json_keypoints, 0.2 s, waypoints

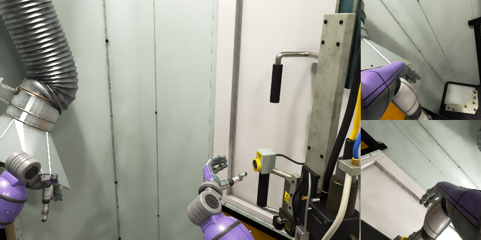R 463 -384 1609, 57 -81 15, 82 57 0, 70, tips 15 4 124, 21 89 126, 4 90 125, -12 89 122. L 447 193 1478, 0 0 -100, -100 0 0, 96, tips 15 12 123, 21 -106 124, 4 -106 125, -13 -107 122. Camera -456 -235 2060, 95 2 -30, 2 -100 0
{"right": {"points": [394.8, -286.7, 1591.1, 426.0, -409.6, 1609.6, 499.7, -358.0, 1609.2], "thumb": [14.7, 4.4, 124.4], "index": [21.0, 89.1, 125.5], "middle": [4.1, 89.6, 125.2], "ring": [-12.3, 89.3, 121.9]}, "left": {"points": [447.2, 193.2, 1597.6, 389.1, 193.2, 1477.6, 505.1, 193.2, 1477.5], "thumb": [15.0, 12.0, 123.1], "index": [21.1, -105.7, 124.2], "middle": [4.0, -106.2, 125.3], "ring": [-12.6, -106.9, 121.5]}}

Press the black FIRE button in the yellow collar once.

{"right": {"points": [410.2, -298.8, 1610.5, 441.3, -421.9, 1627.8, 515.2, -370.2, 1628.3], "thumb": [14.8, 4.6, 124.3], "index": [21.0, 89.3, 125.5], "middle": [4.1, 90.4, 125.2], "ring": [-12.4, 89.0, 121.9]}, "left": {"points": [447.0, 192.8, 1597.8, 389.0, 192.7, 1477.8, 505.0, 192.7, 1477.7]}}
